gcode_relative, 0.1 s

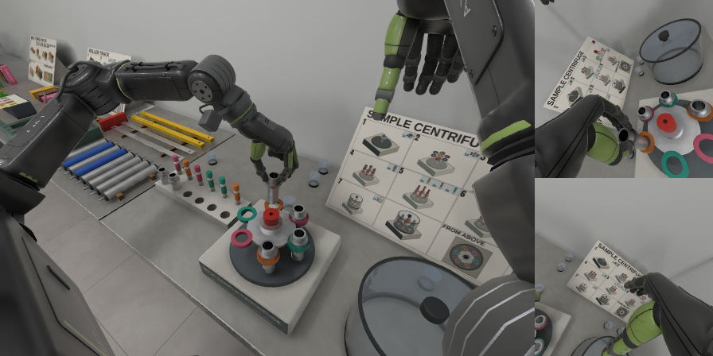R 520 -212 422, 0 0 -100, 100 0 0, 96, tips 15 -12 123, 21 106 124, 4 106 125, -13 107 122, -28 104 102. L 479 -28 217, 0 0 -100, -60 80 0, 16, tips 14 -29 124, 23 -58 125, 6 -62 125, -10 -43 56, -22 -42 51. Base. Camera 164 -307 550, 57 54 -62, 67 -74 -3

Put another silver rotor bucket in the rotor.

T2 G91 G1 X-0.4 Y-0.6 Z-0.8 A-0.3 B-0.3 C0.0 S1.0
